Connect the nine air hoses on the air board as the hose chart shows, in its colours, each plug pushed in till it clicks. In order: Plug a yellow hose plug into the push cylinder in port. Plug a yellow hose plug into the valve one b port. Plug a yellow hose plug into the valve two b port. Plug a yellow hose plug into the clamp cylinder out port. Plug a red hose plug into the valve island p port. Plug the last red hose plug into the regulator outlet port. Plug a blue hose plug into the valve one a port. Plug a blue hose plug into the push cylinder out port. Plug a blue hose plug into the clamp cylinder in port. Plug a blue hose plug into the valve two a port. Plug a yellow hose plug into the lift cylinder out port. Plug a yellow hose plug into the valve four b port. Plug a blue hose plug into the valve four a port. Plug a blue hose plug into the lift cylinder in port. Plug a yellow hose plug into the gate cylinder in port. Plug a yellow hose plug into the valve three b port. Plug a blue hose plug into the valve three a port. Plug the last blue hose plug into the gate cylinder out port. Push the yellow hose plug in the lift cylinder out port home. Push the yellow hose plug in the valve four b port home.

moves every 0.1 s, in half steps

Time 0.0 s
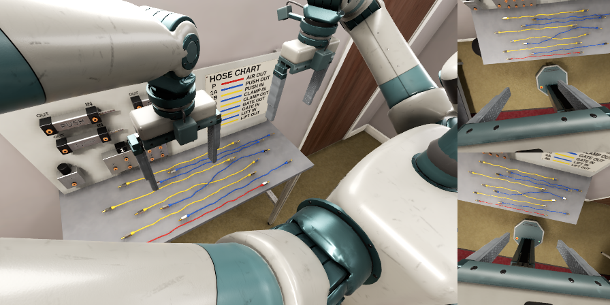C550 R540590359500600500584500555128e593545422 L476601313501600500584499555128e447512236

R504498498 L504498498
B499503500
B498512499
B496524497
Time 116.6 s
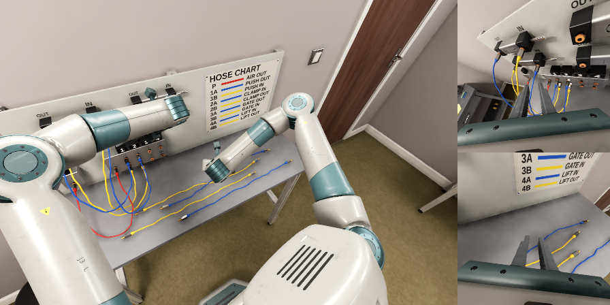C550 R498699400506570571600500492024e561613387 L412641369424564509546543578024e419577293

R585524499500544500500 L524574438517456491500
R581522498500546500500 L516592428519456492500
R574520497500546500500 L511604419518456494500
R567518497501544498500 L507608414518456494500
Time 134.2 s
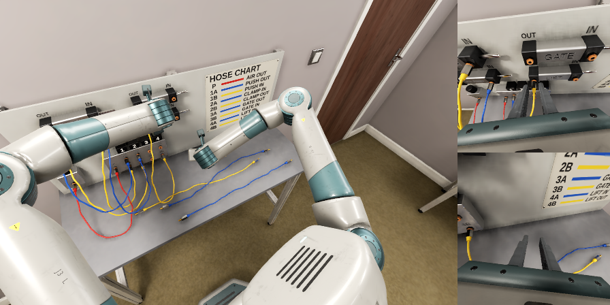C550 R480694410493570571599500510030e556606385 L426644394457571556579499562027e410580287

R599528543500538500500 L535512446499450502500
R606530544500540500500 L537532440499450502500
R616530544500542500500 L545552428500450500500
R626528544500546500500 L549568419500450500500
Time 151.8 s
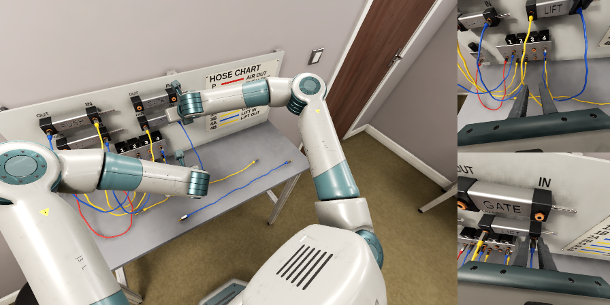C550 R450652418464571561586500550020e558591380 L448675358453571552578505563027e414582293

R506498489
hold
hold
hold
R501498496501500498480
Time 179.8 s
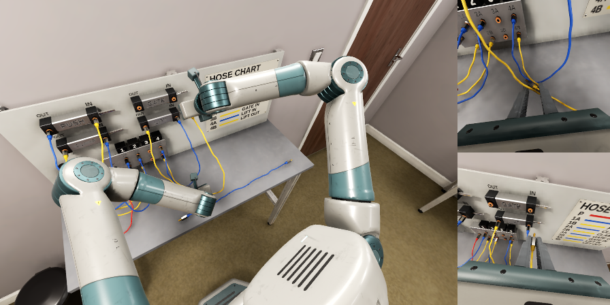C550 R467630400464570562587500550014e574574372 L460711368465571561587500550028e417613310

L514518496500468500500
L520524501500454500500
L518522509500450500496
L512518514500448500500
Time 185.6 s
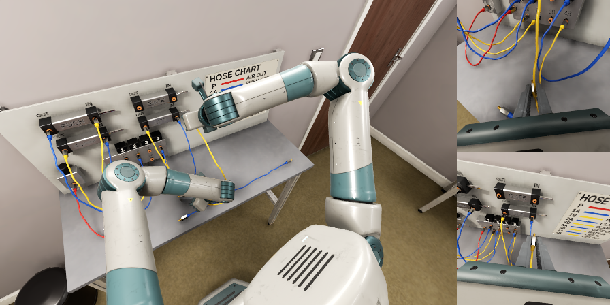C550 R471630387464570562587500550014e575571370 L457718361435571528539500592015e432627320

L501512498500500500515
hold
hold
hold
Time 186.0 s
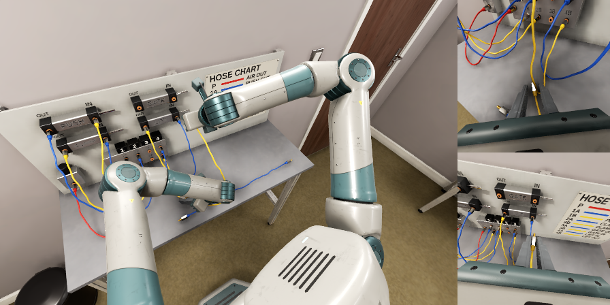C550 R471630387464570562587500550014e575571370 L457719361435570528539500592029e432628320

L501504498
L501490498
L500474497
L500458497
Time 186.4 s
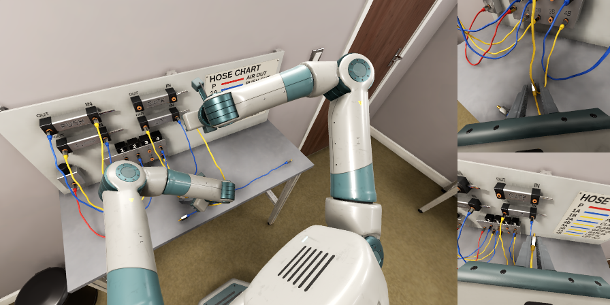C550 R471630388464570562587500550014e575571370 L458718361435571528539500592030e432627320

L501448493
L502460494
L502476494
hold
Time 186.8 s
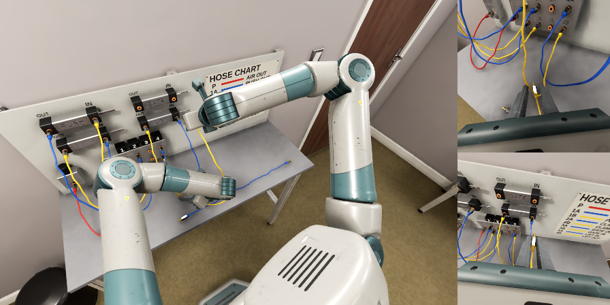C550 R471630387464570562587500550014e575571370 L458711361435571528539500592030e431622319

hold
hold
hold
L498514499500498500493
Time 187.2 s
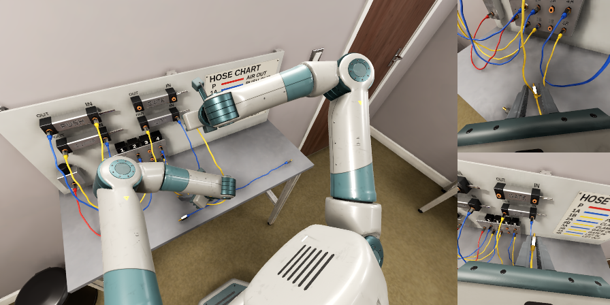C550 R471630388464570562587500550014e575571370 L458711361435571528539500592030e431622319

L500530500
L497540500
L497540500
L492530501
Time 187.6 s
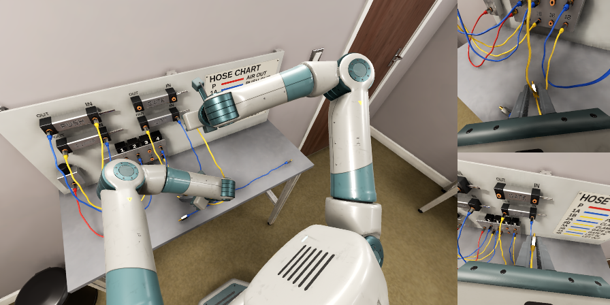C550 R471630388464570562587500550014e575571370 L457716361435571527538500592023e432626320

L488520503
L488514503500500500505
L492510501
L496506499
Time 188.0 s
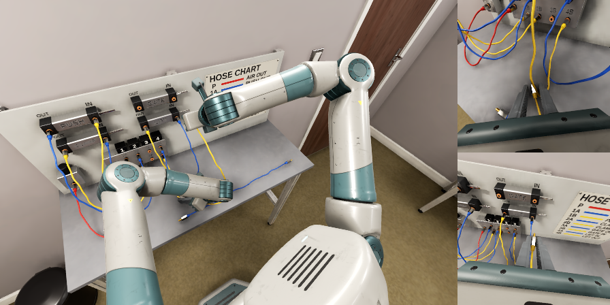C550 R471630387464570562587500550014e575571370 L456719362435571527538500593027e431628320

hold
L497504498501500498473
hold
hold
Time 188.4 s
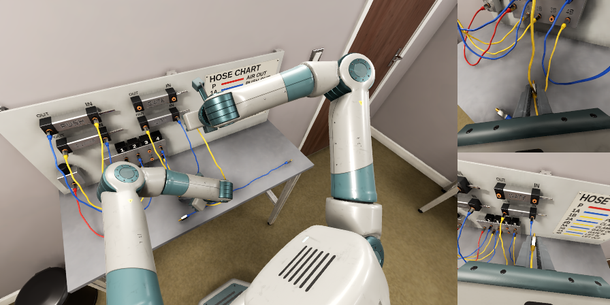C550 R471630387464570562587500550014e575571370 L456719362435571527538500593014e431628320

L497504498500500500500
hold
hold
L497502498500500500518
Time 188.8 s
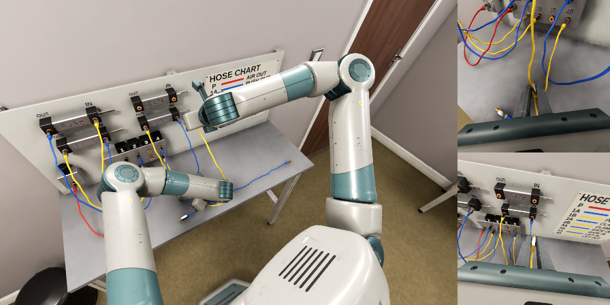C550 R471630387464570562587500550014e575571370 L456719362435571527538500592014e431628320

L497496498
L494478498
L494456495
L498434496
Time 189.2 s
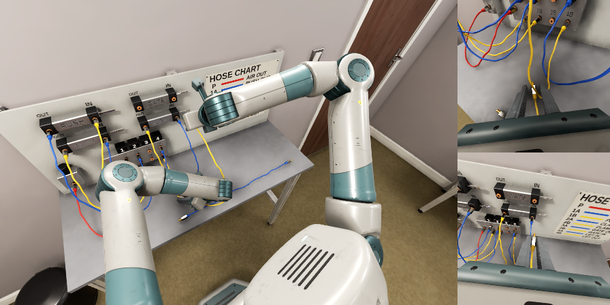C550 R471630388464570562587500550014e575571370 L455717362435571527538500592032e430626320

L507428495
L530444491e519454502
L552470486e550458514
L559504483e562478521
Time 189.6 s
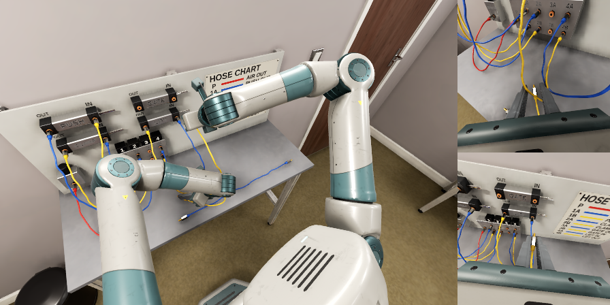C550 R471630387464570562587500550014e575571370 L459708361435571527538500592032e433619320

L550530486
L530546491
L514550496
L504536498
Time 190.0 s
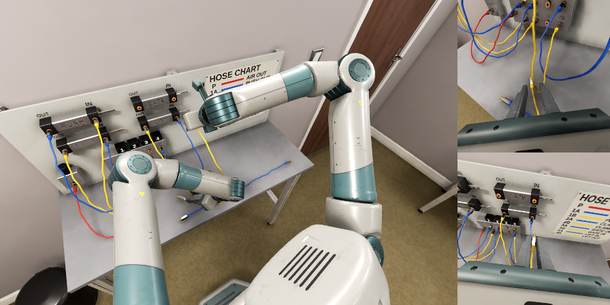C550 R471630388464570562587500550014e575571370 L465714360434570527538500593033e440621323

hold
hold
hold
hold
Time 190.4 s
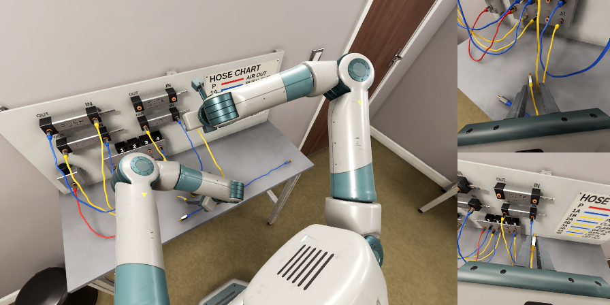C550 R471630387464570562587500550014e575571370 L465716360434570527538499593033e441623323

hold
L494474498500500503500
L482446501504502511500
L474414500508506522500
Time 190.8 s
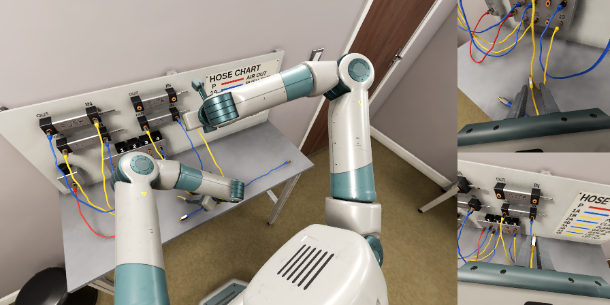C550 R471630388464570562587500550014e575571370 L464713360433569528538500593032e441620323

L470396496513508531500
L473388492518512538500
L480388484519512541500
L497400472518510538500e571426498
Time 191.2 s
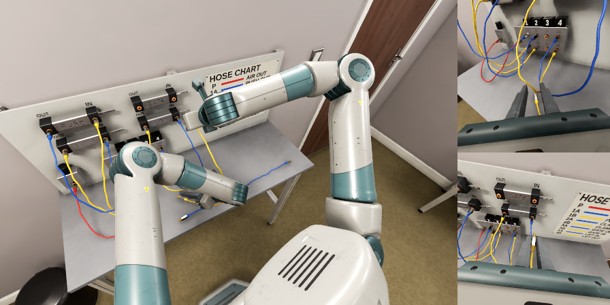C550 R471630387464570562587500550014e575571370 L460696360423552537543499590032e446609322

L514418463516508531500e585432499
L526442457511504522500
L534462458
L525480469
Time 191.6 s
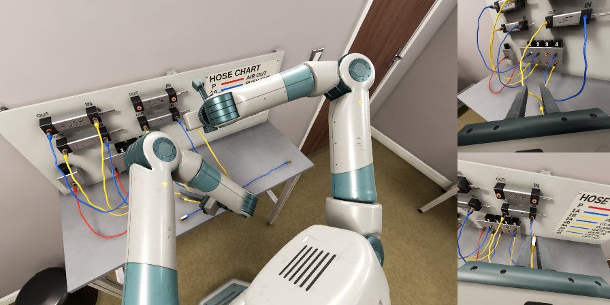C550 R471630387464570562587500550014e575571370 L463685354419538543547500588032e458600322

hold
L503496492500500500500
hold
hold
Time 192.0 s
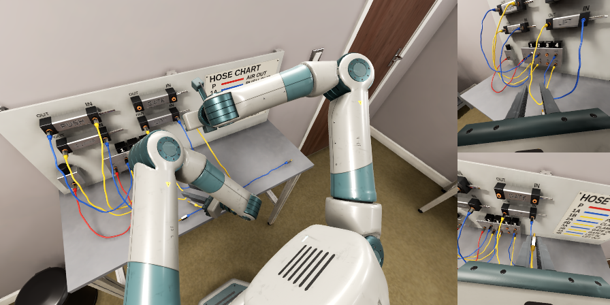C550 R471630387464570562587500550014e575571370 L465684352418538543547500588032e459600322

hold
hold
hold
hold
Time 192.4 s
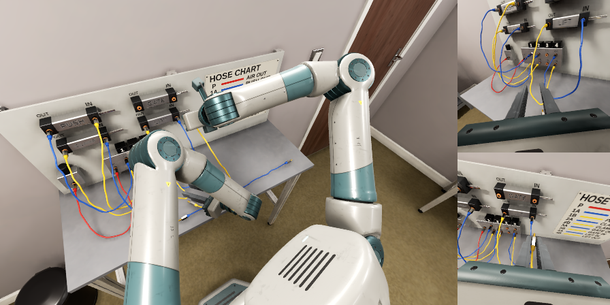C550 R471630387464570562587500550014e575571370 L465684352418538543547500588032e459600322

hold
hold
hold
hold
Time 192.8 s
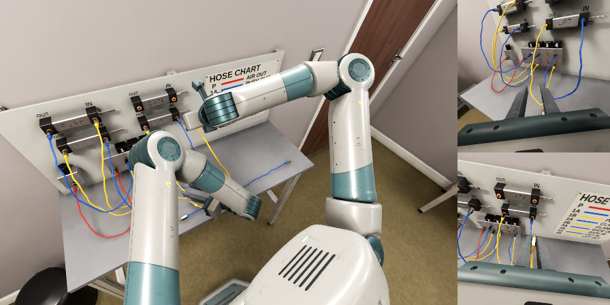C550 R471630387464570562587500550014e575571370 L465684352418538543547500588032e459600322

hold
L503516500496506492496
L505538504491512483500
L508566506484518475500
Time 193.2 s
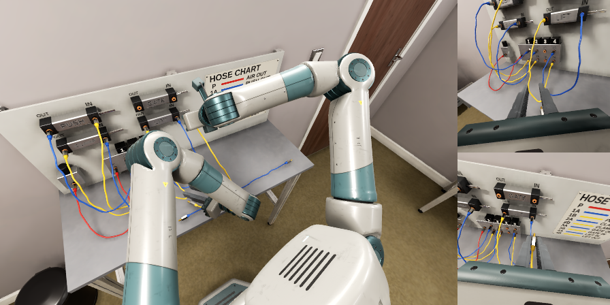C550 R471630387464570562587500550014e575571370 L466688353422544545550500587028e457600322

L507584508481522469500
L508598506479522468500
L509602507478520467500
L511594506478514470500
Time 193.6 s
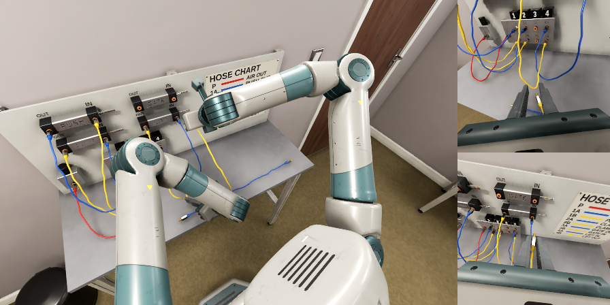C550 R471630387464570562587500550014e575571370 L467704354437561547560500580028e447606322

L509578505480508474500
L506550502487504482500
hold
hold
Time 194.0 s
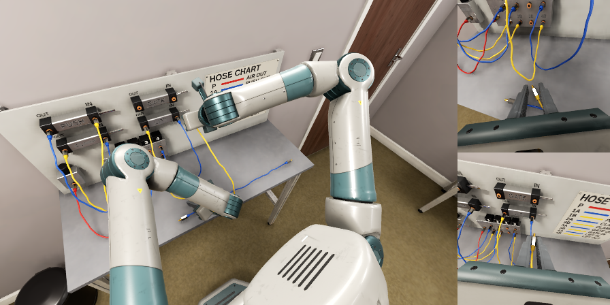C550 R471630387464570562587500550014e575571370 L468712355444571544562500579028e440611321

hold
hold
hold
hold
